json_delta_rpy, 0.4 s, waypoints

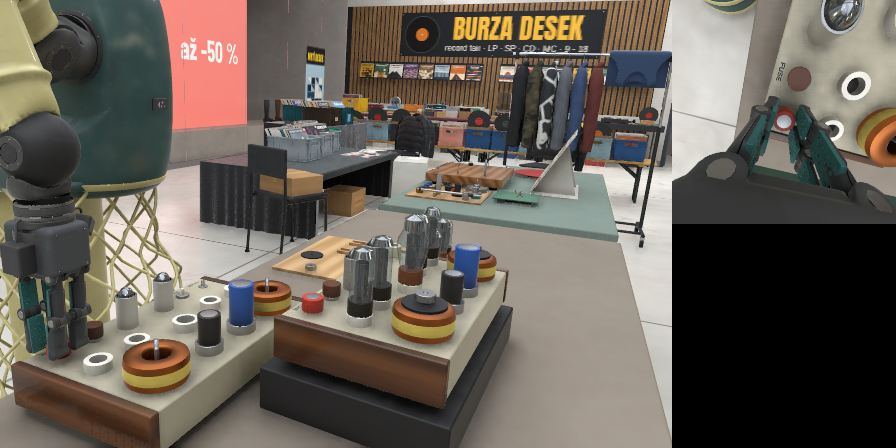R 458 -635 96, 0 0 -100, 99 -15 0, 25. Base. Camera 941 -1129 409, -25 94 -25, 96 27 4

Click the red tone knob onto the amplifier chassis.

{"arm": {"position": {"x": 0.3, "y": -0.6, "z": 0.4}, "rotation": {"roll": -0.4, "pitch": -0.1, "yaw": 0.0}, "grip": 0.35}, "base": {"forward": 0.1, "left": 0.1, "turn_left": 0.0}}
